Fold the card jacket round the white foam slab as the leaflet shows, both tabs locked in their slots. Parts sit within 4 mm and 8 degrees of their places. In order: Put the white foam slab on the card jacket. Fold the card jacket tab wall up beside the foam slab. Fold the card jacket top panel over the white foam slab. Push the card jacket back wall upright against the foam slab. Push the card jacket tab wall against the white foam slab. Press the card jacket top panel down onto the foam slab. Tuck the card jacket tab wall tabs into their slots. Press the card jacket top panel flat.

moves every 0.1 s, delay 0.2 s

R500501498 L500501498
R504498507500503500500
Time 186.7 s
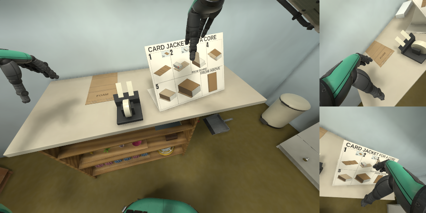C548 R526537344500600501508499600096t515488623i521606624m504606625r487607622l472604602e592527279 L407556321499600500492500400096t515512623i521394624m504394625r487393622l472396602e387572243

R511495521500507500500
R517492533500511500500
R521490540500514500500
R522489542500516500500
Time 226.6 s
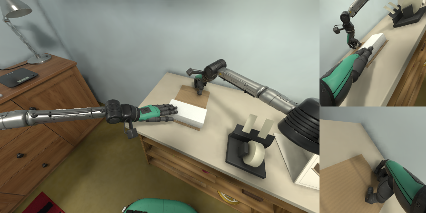C548 R556614382500600493499507600028t516517607i516578608m506543574r490540566l479539559e587555279 L500613322528596505418527450033t557396574i527355595m505343597r483351592l461380589e393547271

R498493495 Lt499500500m499506507r499505506
R498484495501499500500i501494499 Lm499506508r499507508
R497473494 Li499502502m499507508r499507508
R495464490503500500500i501492498 Li499502503m499508509r499507508
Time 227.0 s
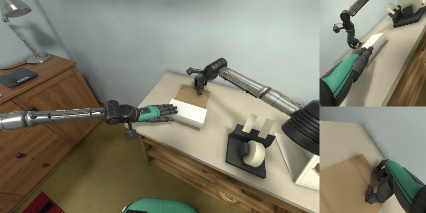C548 R556611381500600494500506600030t516517607i515581609m506543574r490540566l479539559e589554278 L500613321529596506418528450032t556396574i527356595m505343597r483352593l461380588e392547271

R492459485505500500500 Lm499507508r499507508
R490462481506500500500t500505500i500497500 Li499502503m499509510r499507508
R490471481505500501500i500499501 L500508497i500501502m499509510r499507509
R489479482504502501500 Lm499510510r499508509
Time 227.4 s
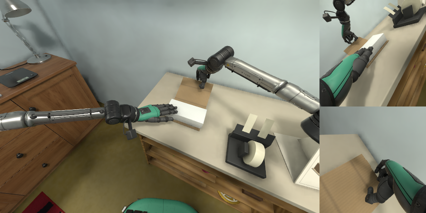C548 R554594377501600501501499600029t516518607i516580608m506543574r490540566l479539559e597549275 L500612321529596506418528451031t556396574i527357597m505344599r482353595l461380588e392547271

R489484482504505500500i500498500 Lm499510510
R487485480502506500500i500498500 Li500500501m499510510r499509509
R485484476498508500500
R484484472495509500500t500501499i501492499r500500499l500500499 Lm499510510
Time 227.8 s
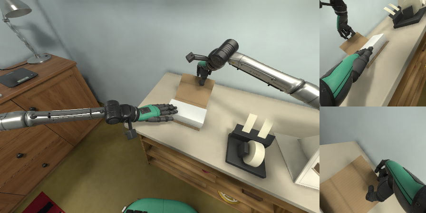C548 R550587371500600507506493600026t516522607i515582609m506543574r490540566l479539559e601548272 L500612322529595507418529451030t556396574i527357598m504346600r482354596l461379588e392547271

R483487469493509501500t501508497i502484496m500500497r500500497l500500498 Lm499510511
R484493470492509501500t502516494i504477492l500500497 Lm499510511
R486499473493509501500t502516494i503481493m500500497r500500497 Li500499499
R490502481495508501500t501510497i502488495m500500497r500500497l501500498 Lr499508509
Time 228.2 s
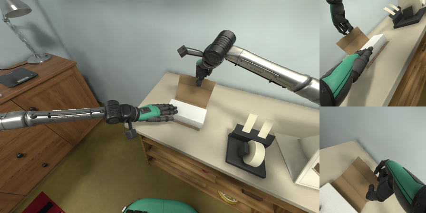C548 R543580357499600500521501598011t517529604i517567606m506543572r490540564l479539558e601545273 L500612322529595507418529451030t556396574i527357598m504346601r482355597l461379588e392547271

R495502490497508500500t501509499i501494499m500500497r500500497l501501498 Li500499498
R499503499499506500500t501508499i501495499m500500497r500500497l500501498 Li500498497m499511511
R501505504501502499500t501509497i501493499m500500497r500500497l500500498 Lr500507508
R502506505t502510495i502490496m500500497l500500498 Li500499498r500507507
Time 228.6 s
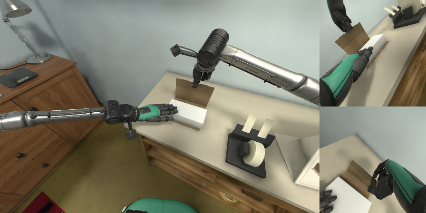C548 R540581352498600496532505595000t518542602i519557603m506543568r490540561l479540555e599545274 L500612322529595507418529451030t556396574i527357598m504346601r482354597l461379588e392547271

R502505504501500500500t501512494i502488495m500500497r500501498l500501498 Li500498497
Rt501514492i502485493m500501498l500501498 Li500500499r500508508
R500502501t501515490i501484491m500501498r500501498 Li500499498
Rt502516489i503483490r499501499l500501499 Li500499497r500509508
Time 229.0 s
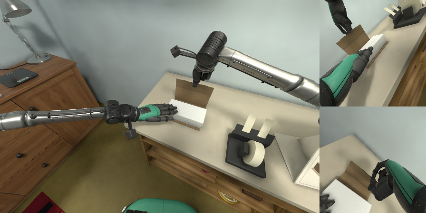C548 R541582354499600497532503595000t519542604i520557605m506544565r490541558l479541552e599546275 L500612322529595507418529451029t556396574i526358599m504346602r482355597l461379588e392547271

Rt502517489m500501499r499501499l500501499 Li501498496
Rt502517488 Li501498496m499511511
Rt501509494i502491495 Li501498496r500509509
Rt500500499i501500500m500499500r501499500l500499500 Li500498495r500508508
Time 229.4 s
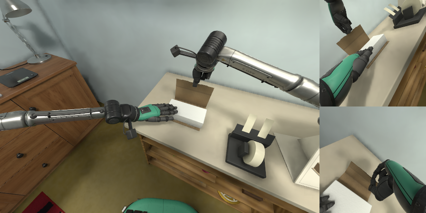C548 R541582354499600497532503595000t518542604i519556606m506545563r490542557l478542551e599546275 L500612322529595507418529451029t556396574i527358599m504346602r482356597l461379588e392547271

Rt500499500i500501500 Lm500511511
R500503499t500498500i500502500 Li500499497
Rt500497500i499503500 Li500499500r500508509
Li500500502l500501500
Ri499502500 Lr500509510
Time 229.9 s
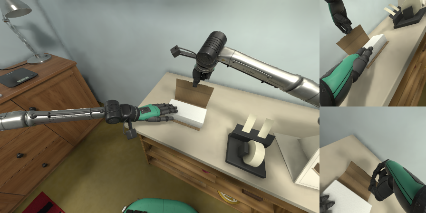C548 R541582354499600497532503595000t518541604i519558606m506544563r491541557l478541551e599546275 L500612322529595507418529451030t556396574i527356595m504346602r482355597l461379588e392547271

Lr500509509
R500503500 Ll499496495
R500506500 Lr500508508
R500507500t499502502i499503502m500500511r499500509l501498508 Lr500509508l499496495
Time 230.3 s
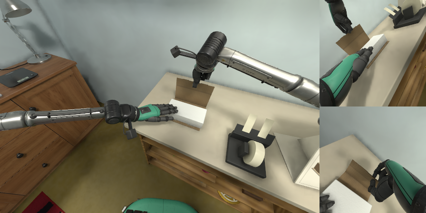C548 R541582354499600497532503595000t518539604i518560606m506544563r491541557l478541551e599546275 L500612322529595507418529451030t556396574i527356597m505347602r482355598l461382591e392547271

hold
hold
R500501499t500503501r500500503 Lm499511510r500509509
Rt500498500
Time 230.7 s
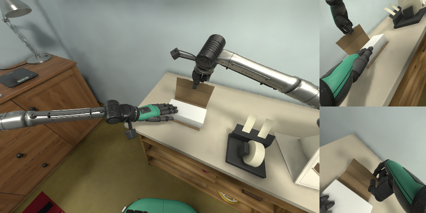C548 R541584354499600497532503595000t518540606i518563608m507543572r490540565l479539558e599546274 L500612322529595507418529451030t556396574i527356597m505347602r483356597l461380588e392547271

Rt501503497i501494497m499500500r500500499l500500499
Rt502510493i503487494m500500497r500500497l500500498
Rt503517488i504482489l501500497 Lm499512511
Rt502515490i503485491m500500497r500500497l501501497
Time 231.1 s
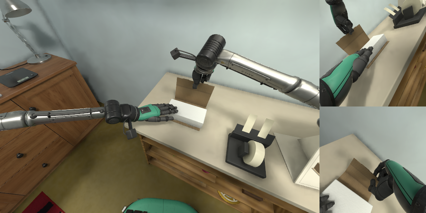C548 R541584354499600497532503595000t518544604i519559606m506544572r490540565l479539558e599546274 L500612322529595507418529451030t556396574i527356597m504347602r483355597l461380588e392547271

Rt502515490i503484490m500500497r500500497 Lm499512512
Rm500500497l501500498 Lm499513512
Rt503515490i504483490m500500497r500500497l500500498
Rm500500497l500500498 Lm499512511r499509510
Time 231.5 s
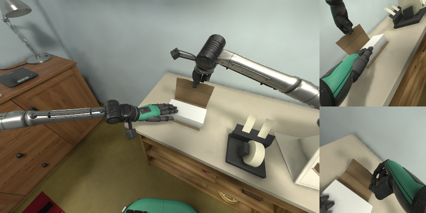C548 R541584354499600497532503595000t518545604i518559606m506544568r490540561l479540555e599546274 L500612322529595507418529451030t556396574i527356597m504347602r483356598l461380588e392547271

Rt503516489m500500497r500501497l500500498 Lm499512512
Lm499511511r499508509
R500499499502500499500i504483489m500501498r500501498l500501498e495505502 Lm499512512r500508508
R501495498505500498500 Lm499511511
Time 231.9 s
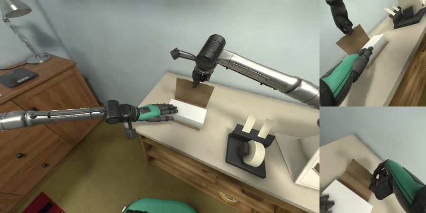C548 R541584354499600497532503595000t518545604i518559607m506544565r490541559l479540553e599546274 L500612322529595507418529451030t556396574i527356597m504347602r482355598l461380588e392547271

R498491491509500497500
R493489481511500496500m500501499r500501499l500501499
R488490472514500495500t503517488i504482488 Lr499508508
R485492467516499495500
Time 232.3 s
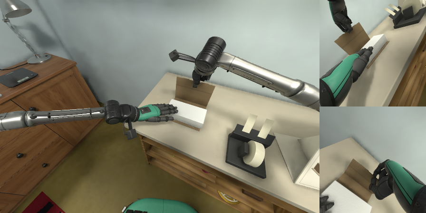C548 R540580351503600509532490594000t518545604i518559607m506545563r490541557l478541551e601547273 L500612322530595507418529451030t556396574i527356597m505347602r483355598l461379588e392547271

R484498463517499494500r499501499
R483504461517500494500e497497503
R483509462516500494500e494488508
R484512466515500495500e487470515 Lr499508508
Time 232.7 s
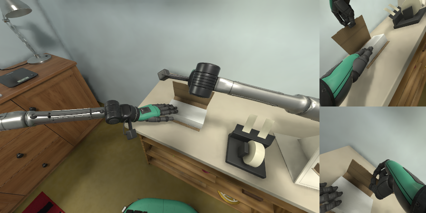C548 R533578337511593534530464588000t518545605i518559608m506546563r490542556l478542551e603547271 L500612322530595507418529451030t556396574i527356597m505347602r483355598l461379588e392547271

R490511476510500496500t501510494i502489494e484460516
R499503493501500499500t500501500i500499500e493468507 Lm498511511
R507496510492500502500t500499500i500501500e505477497 Lr499508507
R514489526485500504500t500498500i500502500e513481491
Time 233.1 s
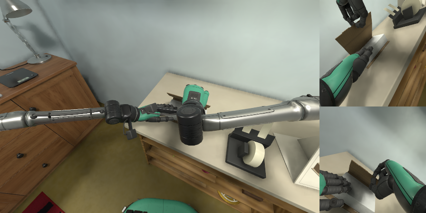C548 R529581328516586548528449582000t518545605i518559608m506546563r490543556l478542551e598534277 L500612322530595507418529451030t556396574i527356597m505347602r483355598l461379588e393547271

R519485537482500506500t500498499i500502499e514486489 Le509497511
R520487541481500507500t500497500i500503500 Lr499509509
R518492539482500507500t500488502i499507500m500499504r500499502l500499501 Lr499508508
R514496533483500507500t499483501i499512500m500499506r500498506l501498505
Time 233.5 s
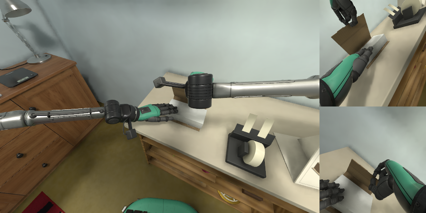C548 R535576341510596527531471591000t519543605i518562608m506546563r490543556l478542551e603527273 L500612322529595507418529451030t556396574i527356597m504347602r482356597l460379588e392546271

R511493525486499506500t498479502i498516501r500500505l500499504e493504506 Lr500508508
R508487518490499505500t497484500i498511500m500500506r500499503l500499503
R507485519493498503500t499496500i499500500m500499505r500500502l500500502 L499509496
R506487527495496502500t500496499i500501499m500499505r500500503 L499506496
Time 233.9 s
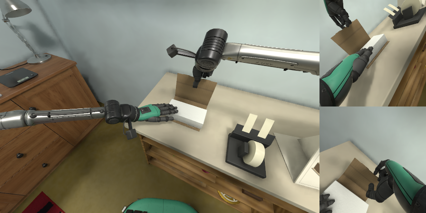C548 R540573351502600506532493595024t517522607i516577608m506544569r490541561l478540555e602526273 L500612322530595507418529451030t556396574i527356597m504347602r482356597l460379588e392546271

R506490535496493501500t499492505i499507508r500501503l501500502 L499505497l500501500
R507491541496491501500t499487511i499514516r500500502 Lm499511510r500507508
R507491541497491502500t498486516i499516516r500500502l500500502
R506492536497492502500t499483513i500513509l500500502 Ll499496495
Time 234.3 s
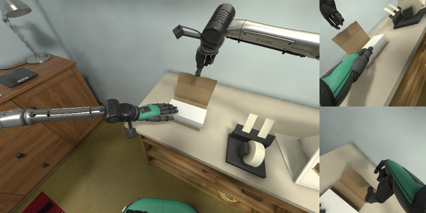C548 R543567366500600498523502597036t516513612i515584617m506543574r490541564l478540557e596525277 L500611322529596506417528451029t556396574i527356597m504348604r482357599l461381590e392546271

R505495525498495501500t500482506i500514501r500499501 Lm499509508
R502498511500498500500t502486501i500511498r500499501
Rt501492499 Lr500506506
R500501499t500495499
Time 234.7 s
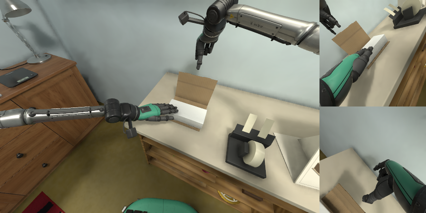C548 R545565377499600494515506599066t515493624i515604624m506543574r490540566l478540559e589524281 L500611322529596506417528451029t556396574i527356597m504348603r482356599l461380588e393546271

hold
Lr500506505
Lr500505505
hold
R500502498 Lr500504505
Lm499509509
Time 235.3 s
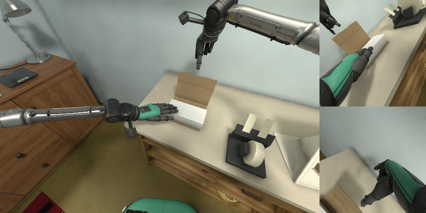C548 R545565377499600495515505599070t515488623i515602625m506543574r490540566l478540559e589524281 L500611322528596506417527451029t556396574i527356597m504348603r482356598l460379588e393546272

Lr500505505
Lm499508509
Lm499508508
Lm499507508r500504504
Ri501504499m500500501
Ri503504499m499501512 Lm499507507
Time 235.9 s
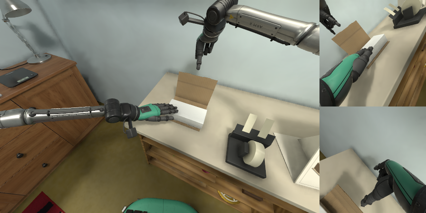C548 R545565377499600495515505599070t515488623i515602625m506543574r490540566l478540559e589524281 L500611322528596506417527451030t556396574i527356597m504347603r482356598l460379588e393546272

Ri506503499m498514534 Lm499506507
Ri507501500m499537546
Ri506501500m501558538 Lm498506506
Rm502545518 Lm498507507
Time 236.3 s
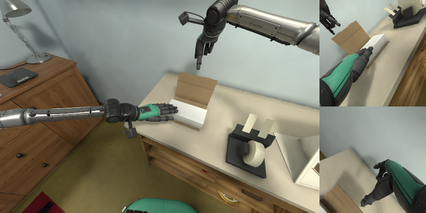C548 R545565377499600495515505599077t515488623i520603625m505555608r490540566l478540559e589524281 L500611321528596506417527451030t556396574i527356597m505346602r483355597l460379588e393546272

Rm501527502 Lm498508508
R500502499m500512499 Lm498506506l500501500
Lr499504504
Lr499503503
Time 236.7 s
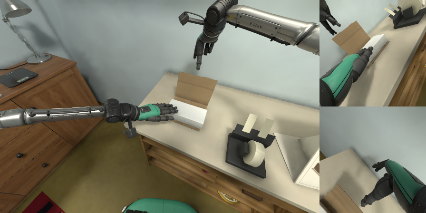C548 R545565377499600495515505599096t515488623i524605624m506603625r490540566l478540559e589524281 L500611322529596506418528451030t556396574i527356597m504348604r483356598l460379588e392546272

Lm499506504l499496495
R500513500497501500500 L498509497m499505504
R500529502493504501500 L497509498497500503500m499504503r500503503
R499538499492506502500 L497508498m499505504
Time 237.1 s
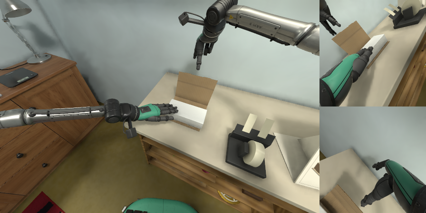C548 R545567377499600494516506599096t515488623i524605624m506606625r490540566l478540559e588525281 L500611322528596506417527451030t556396574i527356597m504347602r482355597l461380589e392546272

R498538493492507502500 L497507498497500503500m499506505
R497533485494507501500
R495528479496507501500 Lm498507507
R491521472497506501500 Lr498505506
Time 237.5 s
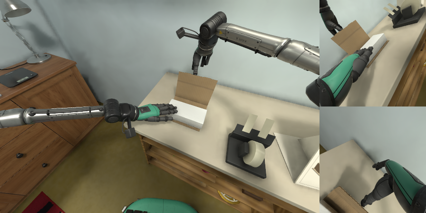C548 R544582375495598483525518595096t515488623i524605624m506606625r490540566l478540559e585531283 L499612322528596505417527452031t556396574i527356597m505346599r483354595l460379588e392545271

R487514465498506500500 Lm498507508r498506507
R485511461500505500500
R485510460500504500500
R488510466499504500500 L499506497m498507508r499507507
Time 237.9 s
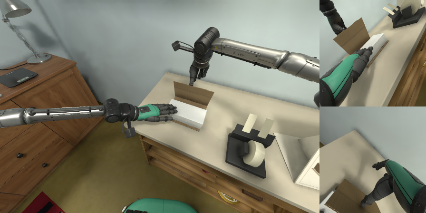C548 R539588361493598481533520592096t515487623i524605624m506606625r490540566l478540559e592533280 L499612322528596505417527452031t556396574i527356597m505346600r483354596l460379588e392545272

R490510474499503500500t499502501 L499505497m498508509
R493509481500503500500 L499503497r499507508
R494507485 L499502497m498507508
R497505490499501500500 L499501498m498508508
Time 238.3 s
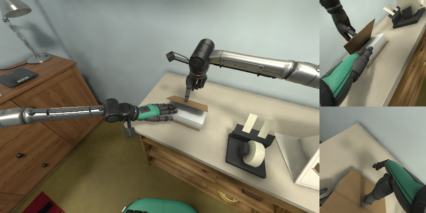C548 R535592350492598482537520591096t515488623i524605624m506606625r490540566l478540559e595533278 L499611322528596505417527452030t556396574i527356597m504346601r482355597l460379588e392545271

R499503495 L499499498
Rt499499500 L499498497m499506506r499505505
L499496498m499504505r499503502
Rt499499500 L498496497m499502503
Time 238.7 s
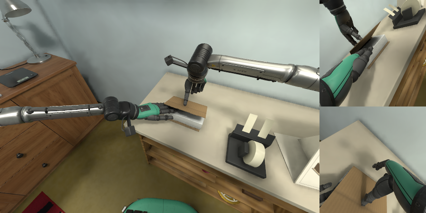C548 R534593347492598481539521590096t515489623i524605624m506606625r490540566l478540559e596534277 L499610321527596504417526451028t556396574i527356597m503350605r482358601l460379588e392544271

L496497495
R500501498501500500500t500499500 L489498491m500500499r501496496
R500501497502500499500 L480498486m501497496r501495496
R499504495 L471498481m502495494r501496496
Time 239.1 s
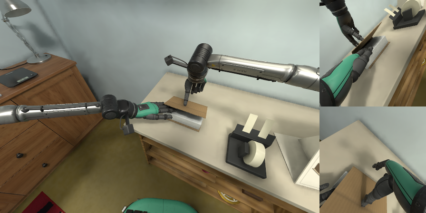C548 R534593347492598481539521590096t515488623i524605624m506606625r490540566l478540559e596534277 L496608320526596503416524451027t556396574i527356597m503352608r481360602l460379588e390542269

R498507494 L465498478m501495495
R498510494 L465498478r500498498l500501500
R499511495 L469497480m500499499r500497497
R499508496t500501500 L480498486
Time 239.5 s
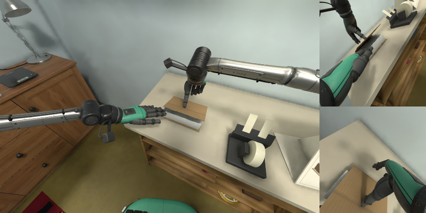C548 R534596346492598482539519590096t515487623i524605624m506606625r490540566l478540559e596535277 L483607312526597504417524450030t556396574i527356597m504347602r482357601l460379588e381540255

L492500493r500498497l499496495
hold
Lr500501500
Lr500501501
